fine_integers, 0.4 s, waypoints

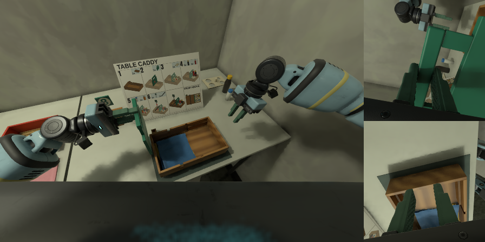R 470 -220 146, -9 23 -97, -94 -34 0, 27. L 407 153 239, 32 -95 0, 0 0 -100, 19. Base. Head 0 52. Camera 140 0 540, 62 0 -79, 0 -100 0
47044,-22013,14569,-24493,17110,3038,2723,40659,15326,23878,-3287,20493,-20442,1923,0,0,0,5,9073

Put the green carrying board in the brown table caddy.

47043,-22020,14577,-24509,17093,3030,2724,40230,-764,23811,-3335,20543,-20424,0,-2,-3,0,5,9070
